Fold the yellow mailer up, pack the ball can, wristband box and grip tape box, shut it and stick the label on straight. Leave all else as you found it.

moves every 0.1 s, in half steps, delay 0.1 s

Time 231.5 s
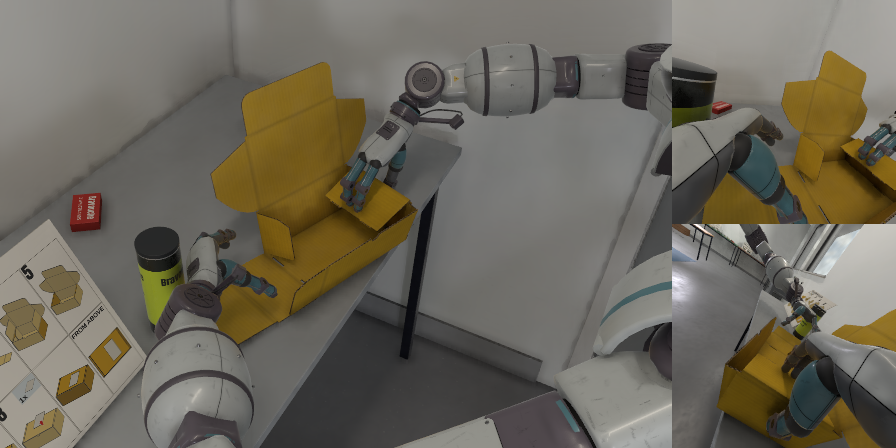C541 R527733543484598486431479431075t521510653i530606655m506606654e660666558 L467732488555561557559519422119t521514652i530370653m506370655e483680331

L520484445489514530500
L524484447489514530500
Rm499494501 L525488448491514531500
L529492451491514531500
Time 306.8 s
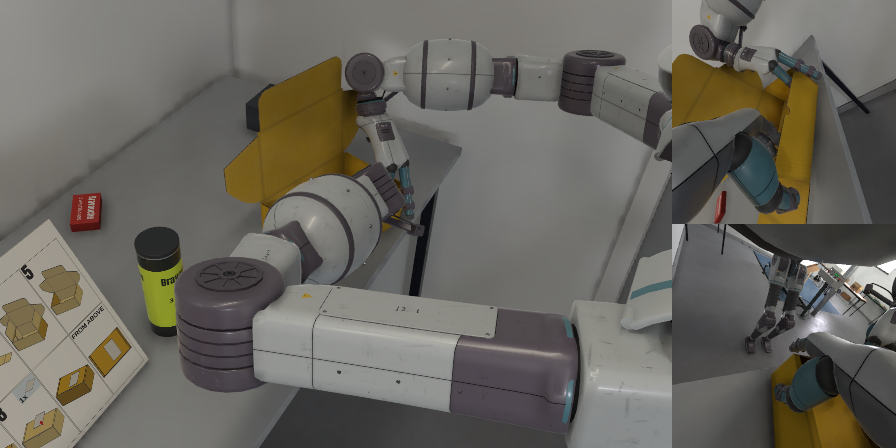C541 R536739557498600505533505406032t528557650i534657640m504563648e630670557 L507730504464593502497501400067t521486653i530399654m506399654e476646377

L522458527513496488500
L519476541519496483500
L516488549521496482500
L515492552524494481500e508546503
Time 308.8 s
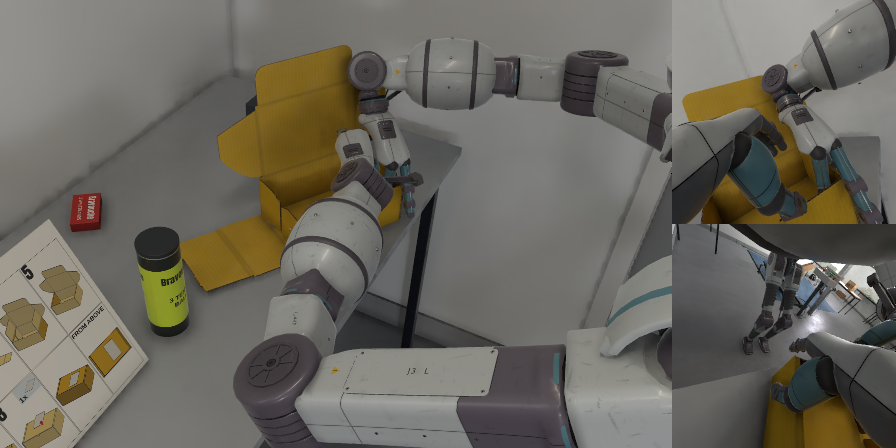C541 R537739559499600504529504405028t535555650i534657640m507550641e630671557 L520719547511583555529551419078t529497653i530399654m506399654e491687386

R497506503 Lt493487500i500497500
Lt496502500
Lt497509500
Lt499510500
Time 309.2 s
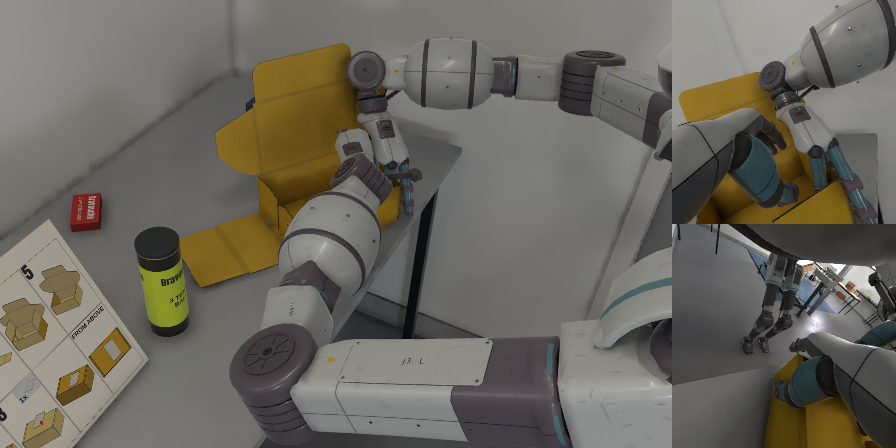C541 R537739560499600503530504405024t532562648i534657640m506556643e630671557 L521720549513584553530548417063t523478653i530396654m506395654e490687387

hold
hold
Lt500502500
hold
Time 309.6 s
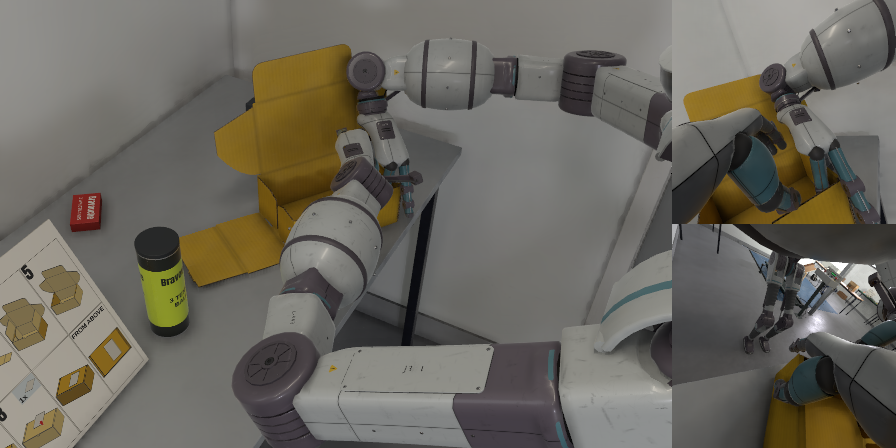C541 R536739559499600504531504405023t532563648i534657640m506556643e630671557 L521720548512583555530549418072t522487653i530396654m506395654e491688386

R500504500
R500508500
R500510500 Lt500502499
R499512502
R501514503 Lt500503500
R502516501
R502516501
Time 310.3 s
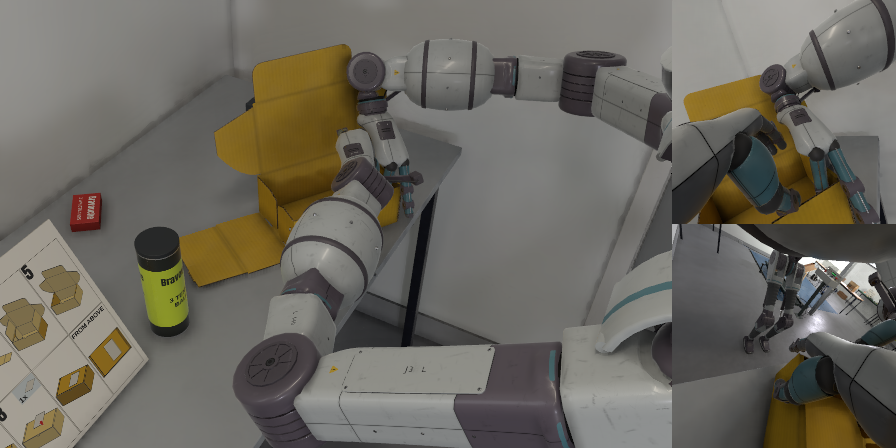C541 R536740559498600504531504405023t532563648i534657640m506556643e630671557 L521720548512583555530550418072t522488653i530396654m506395654e491689386

R501518503
R501520503
R501522503 Lt499503500
R501522503 Lt499504500
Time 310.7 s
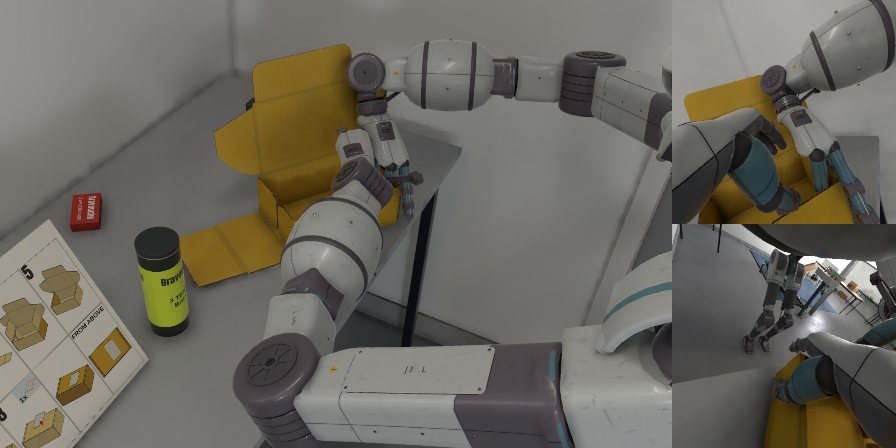C541 R536740559498600504531504405022t532564647i534657640m506556643e630671557 L521720548512583555530550418072t522488653i530396654m506395654e491689386

R502522501
R502522501
R501522503
Lt499504500
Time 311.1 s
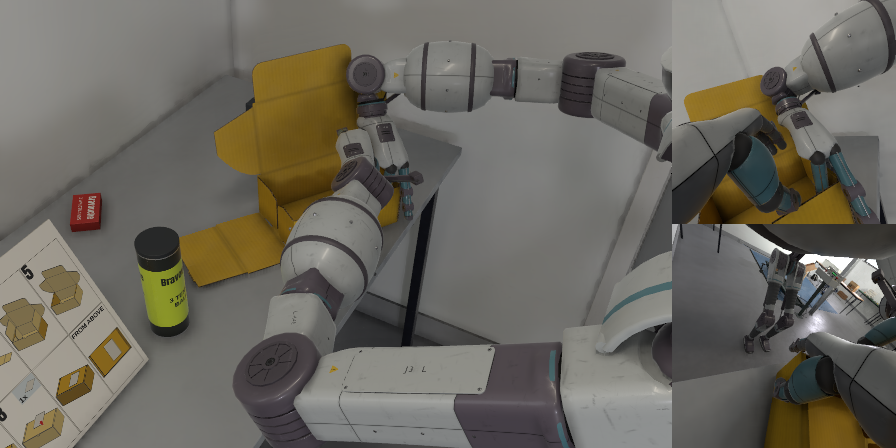C541 R536741559498600504531504405021t533565646i534657640m506556642e630671557 L521720548512583555530550418072t521488653i530396654m506395654e491689386

Lt499505500
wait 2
R502518501
R502522501
R502524501
R501524503
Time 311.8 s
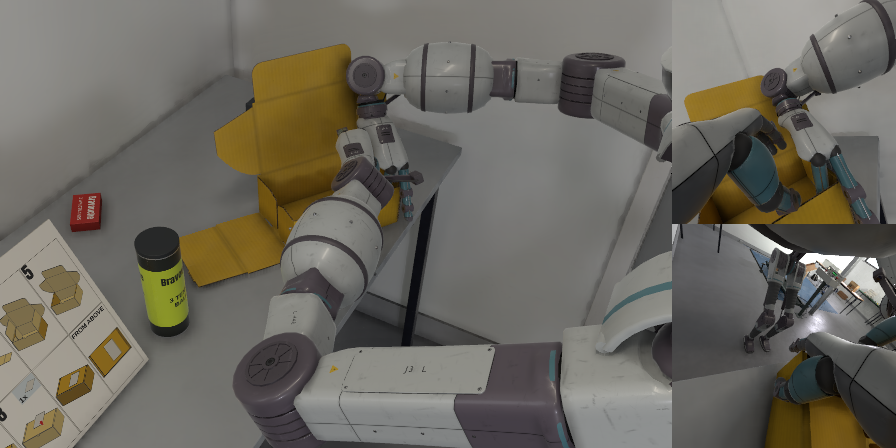C541 R536742559498600504531504405020t533565646i534657640m506555642e630672557 L521720548512583555530550418073t521488653i530396654m506395654e491689386

R503524503 Lt500506499
R503526503
R503526503
R503528503 Lt500506500
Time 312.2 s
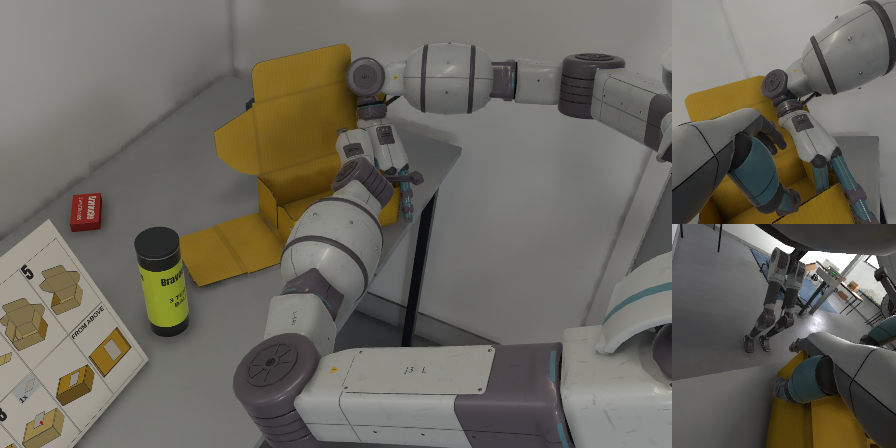C541 R536743559498600504531504405020t533566646i534657640m506555642e629672557 L521720548512583555530550418073t521489653i530396654m506395654e491689386

R503528503i499499500
R503530503
R503532503i499498501
R504530501
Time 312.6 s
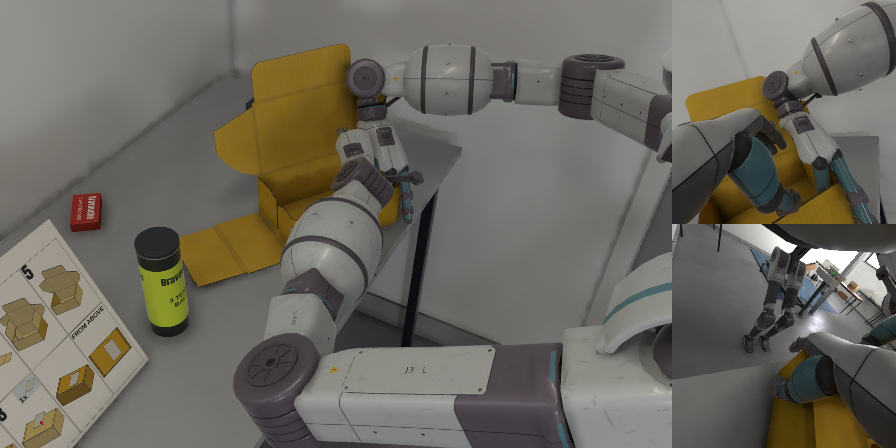C541 R536744559498600504531504405019t533566646i533656640m506555642e629672556 L521719548512583555530550418073t521489653i530396654m506395654e491689386

R503528503i500499501
R503530503i500496503
R503532503
R503536503i500500501
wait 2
R502536505i499494504
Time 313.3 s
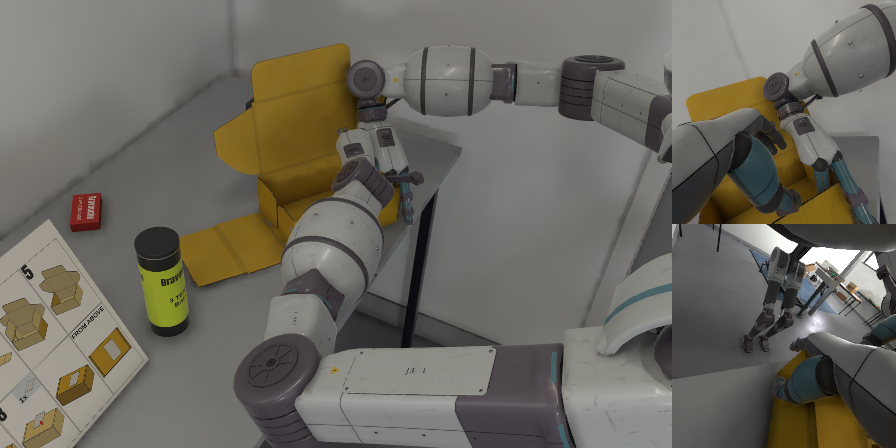C541 R536744559497600503531503405021t533565646i534660637m506554641e629673556 L521719548512583555530550419073t521489653i530396654m506395654e491689386

Ri499493505
Ri499495504
R502532505 L497502503t500506500
R502522505 L496494499
R502514505i499498501 L497488497
R501504504i499497502 L498484495t499504500
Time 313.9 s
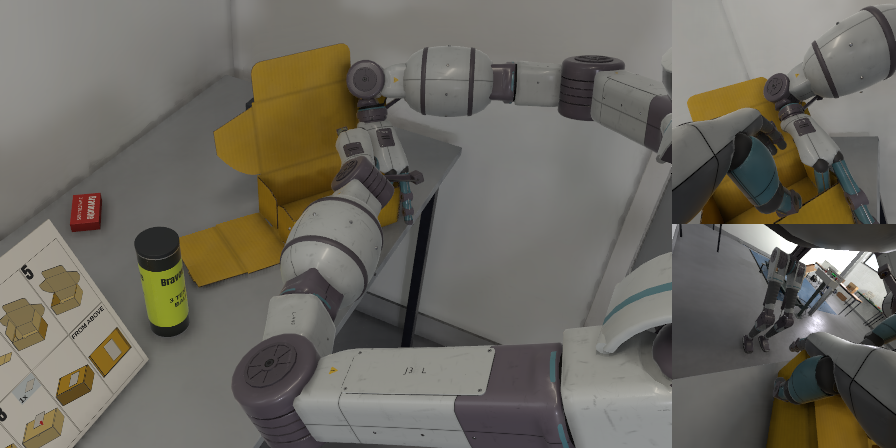C541 R536744559498600503531503405020t533565646i534657639m506554642e629673556 L521718547512583555530550418076t521492653i530396654m506395654e491688385

R501496504i498496502 L498482495t500498500e492484493
R501488503i498496502 L498484495t500495500
R502486501i498497502 L499488496
Ri500500501m501497498 L501496496
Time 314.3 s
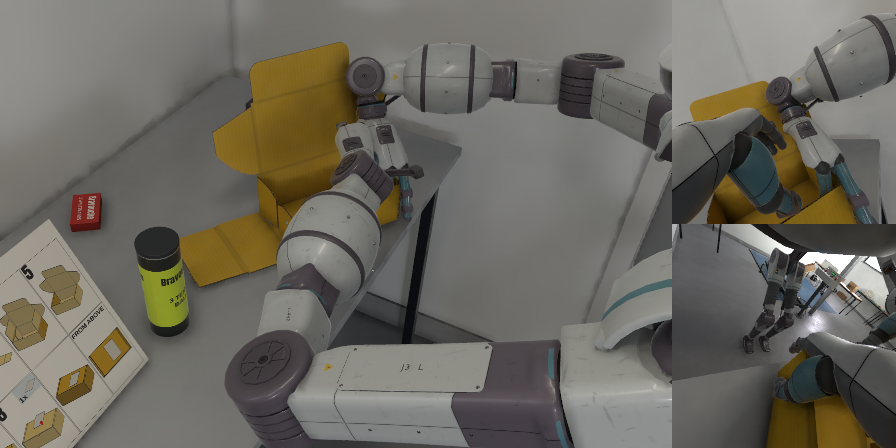C541 R536742560499600503531504405018t533565646i532653641m506555643e630672557 L521715546512583555530550418075t521491653i530396654m506395654e489686384

hold
Ri502502499
Ri502501499
Ri502500500
R502502501i501501500
Rt489471509i502507494m497510508
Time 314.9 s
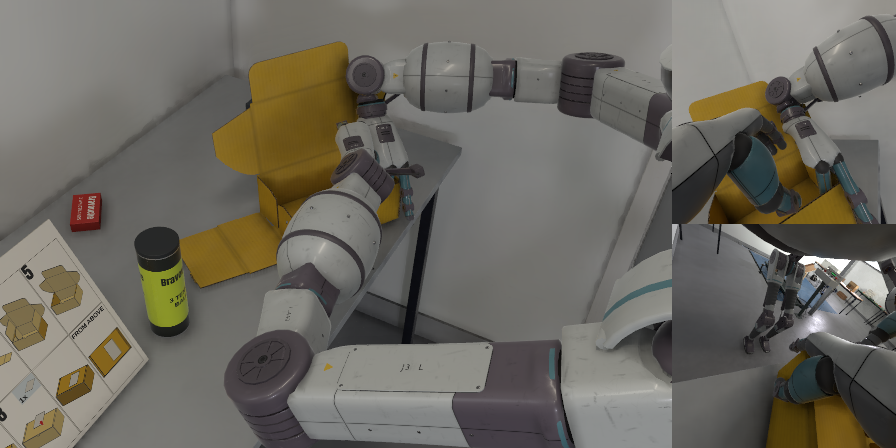C541 R536742559499600504531504405021t533565647i535658639m506554643e630671557 L521714546512583555530550418074t521490653i530396654m506395654e489685384

Rt488463510i502507494m497515510
R500502500t490468508i502509492m498518510
Rt494475502i501511489m500518508
Rt498485500i500508492m502512506
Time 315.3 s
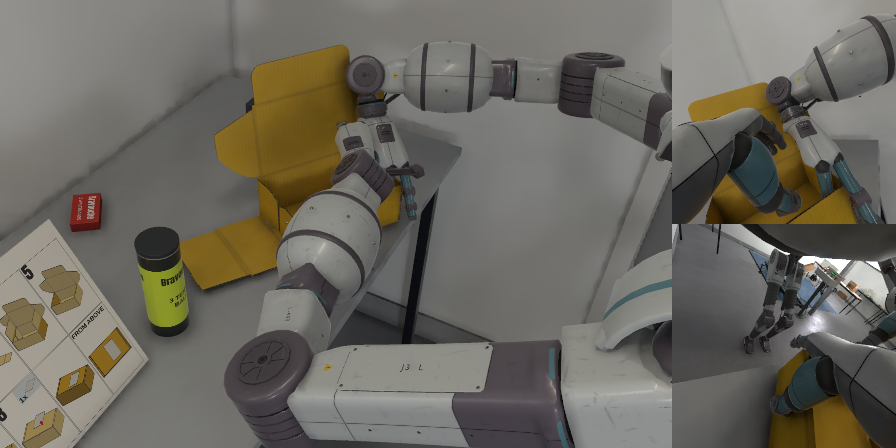C541 R537742560499600504530504405062t524534656i537665632m503567652e630671557 L521714546512583555530550418074t521490653i530396654m506395654e489685384

Rt500488500i499504496m502501503
Rt502505500m502488499
hold
hold
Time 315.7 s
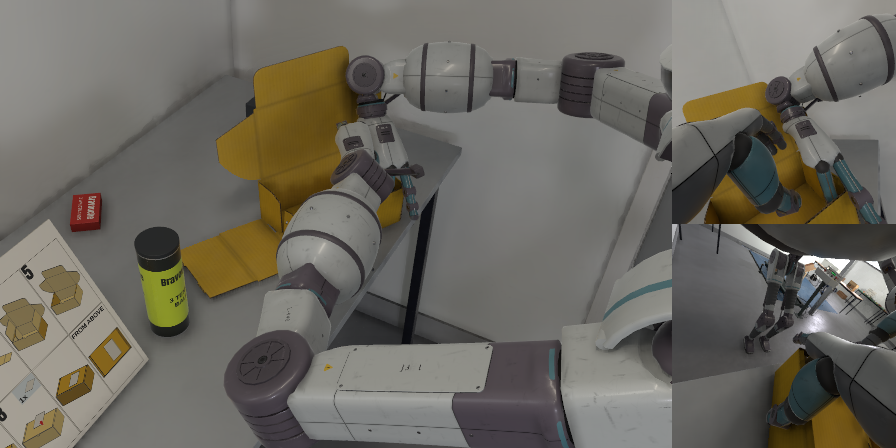C541 R536742560499600504530504405083t524520657i537673625m505574657e630671557 L521714546512583555530550418074t521490653i530396654m506395654e489685384

hold
hold
hold
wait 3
L485502501495508502500
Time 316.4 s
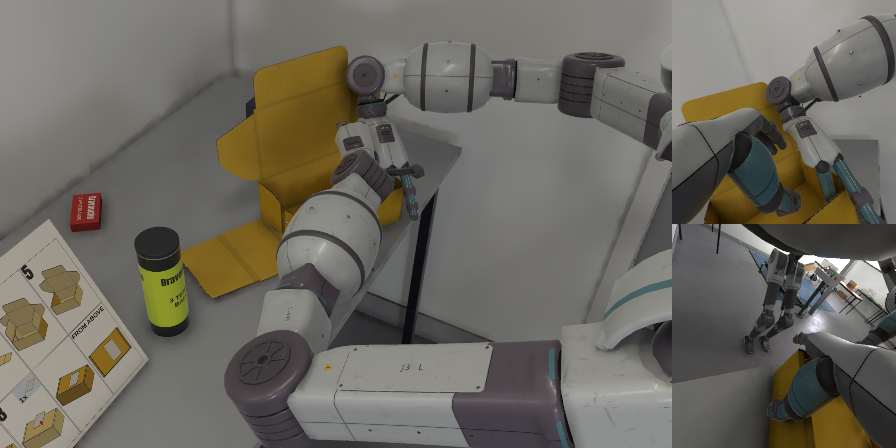C541 R537742560499600504530504405073t526527657i536673625m506567656e630671557 L521714546512583555530550418074t521490653i530396654m506395654e489685384

L470502500487514506500
L460504498484518509500
L463512497482518508500e468372524
L465518496482518508500
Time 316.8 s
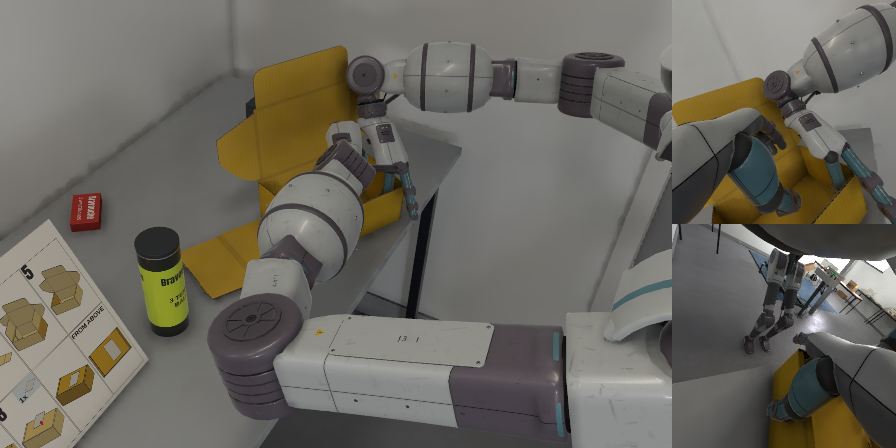C541 R536742560499600504530504405073t526527657i536673625m506567656e630671557 L515716545513588546519544412074t521490653i530395654m506395654e484671386

L470524495484518509500
L479534494484518509500
L486540497482516508500
L496540499484514509500e519410558
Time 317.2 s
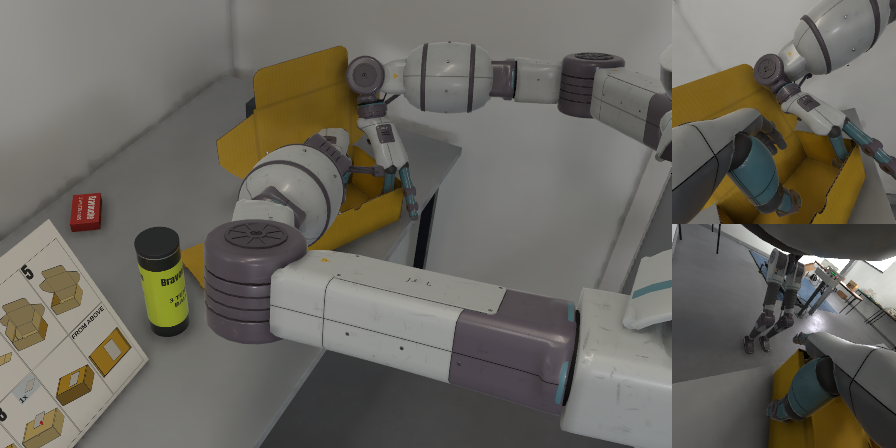C541 R536742560499600504530504405072t526527657i536673625m506567656e630672557 L509722544512593534504534406074t521490653i530395654m506395654e481647393

L508536495487512508500e518446543
L521524482
L532504476
L538504471498500499500
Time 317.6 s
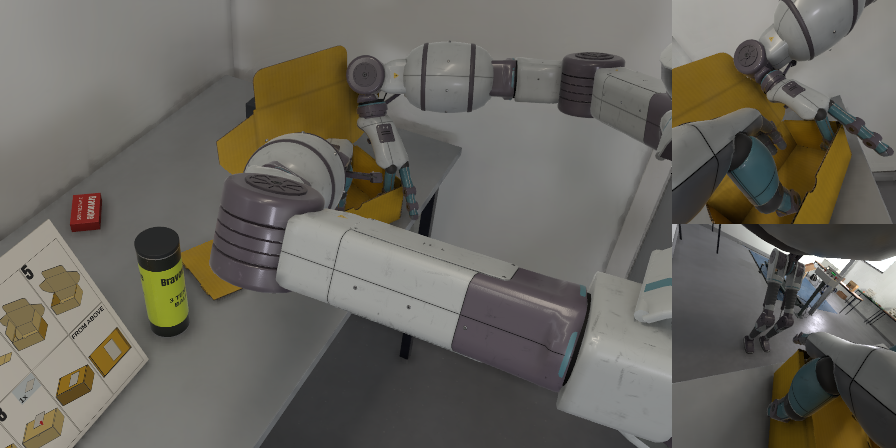C541 R537742560499600504530504405072t526527657i536673625m506567656e630671557 L512729541510596526496527404074t521489653i530395654m506395654e484636401

L542498477
L543500482
L542502483
Rm500498499 L525502490
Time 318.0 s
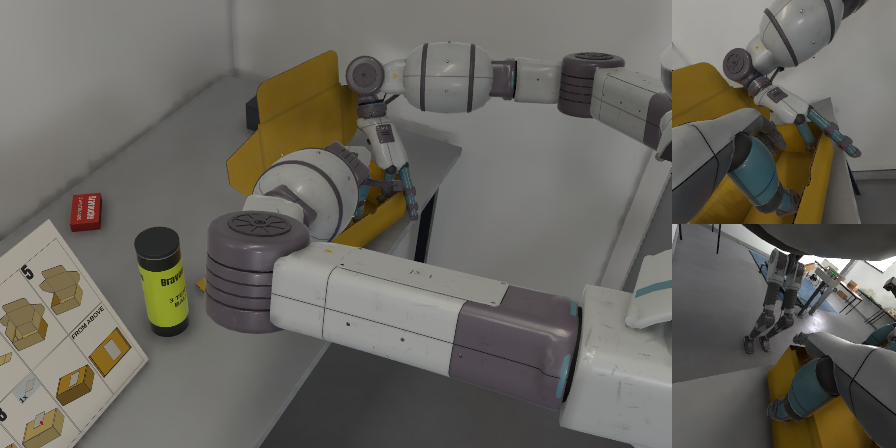C541 R537742560499600504530504405072t526527657i536673625m506567656e630671557 L520728536510596526496526404074t521489653i530395654m506395654e481644395

Rm500496499
Rt499503500
Rm501496500 Lt501500500
L502500501
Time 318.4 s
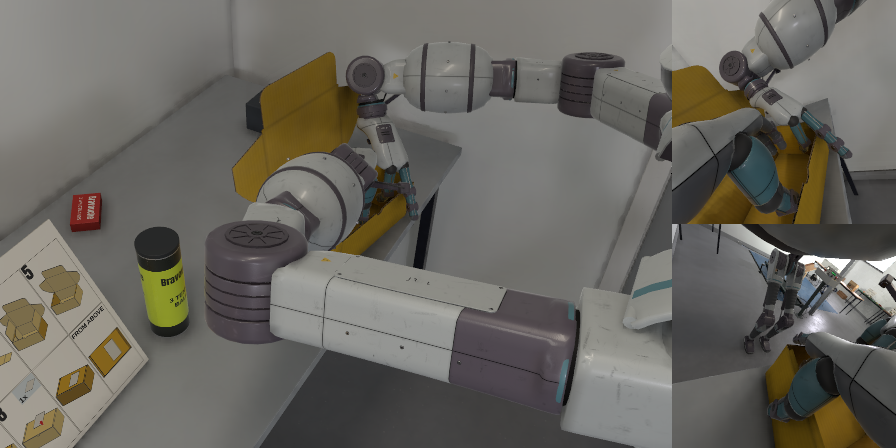C541 R536742560499600504530504405070t526528657i536673625m506564656e630671557 L523729535510596526496526404073t521489653i530395654m506395654e481647393

Rm501498500
Rt499502500m500499500
Rt498490499m500498498
Rt498492497m500498499
Rt499493497
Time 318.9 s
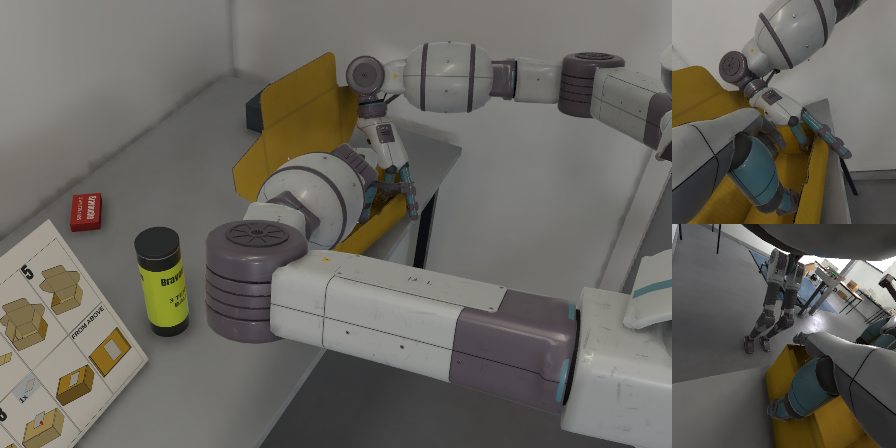C541 R537742560499600504530504405070t526527657i536673625m507563656e630671557 L523729536510596526496526404073t521489653i530395654m506395654e481647393

Rt500499497
Rt499496498m500499499
Rt499495498m500496499
Rt499495498m500495499
